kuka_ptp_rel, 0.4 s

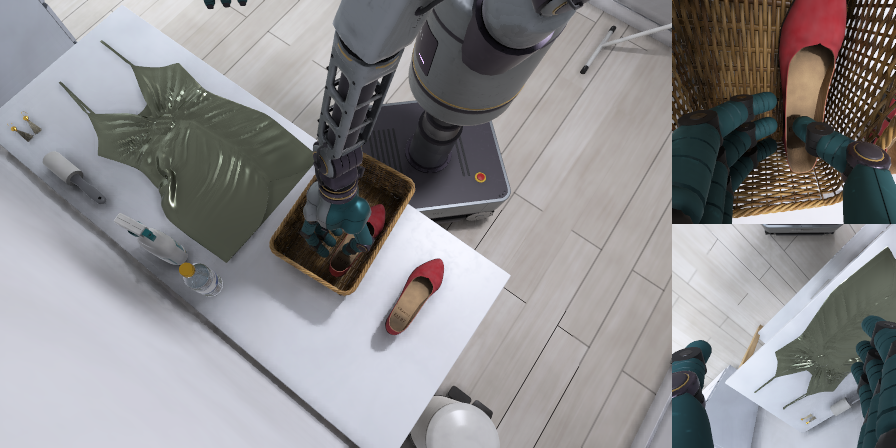R joints -11 31 1 99 -25 56 -63, 670 -117 1192, 0 0 -100, 0 100 0, 202, tips 0 -119 232, 37 116 235, 0 116 235, -37 116 235. L joints 13 43 -22 122 -92 15 26, 475 519 874, 1 25 -97, -81 56 14, 21, tips 0 27 232, 37 -22 235, 0 -22 235, -37 -23 235. Torso joints 230. Camera 531 804 1940, -5 -30 -95, -99 13 1

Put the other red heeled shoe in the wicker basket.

L: PTP_REL {A1 -0.04, A2 0.08, A3 -0.06, A4 0.11, A5 -0.66, A6 -0.05, A7 0.72}
L: GRIP(19.5)
